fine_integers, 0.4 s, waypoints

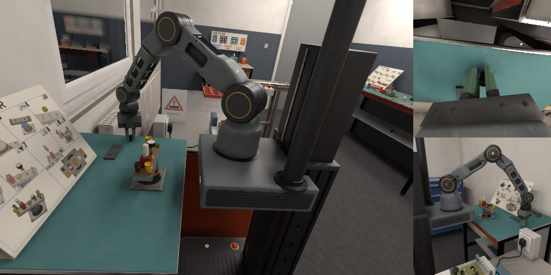R 472 -261 25, 0 0 -100, -96 -28 0, 14. Base. Camera 234 634 480, -10 -89 -44, -99 6 10
47150,-26067,2463,-25138,18819,63,1410,0,0,0

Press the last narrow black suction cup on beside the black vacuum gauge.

44157,-22266,9310,-22399,21999,14,1256,-2,1,-1
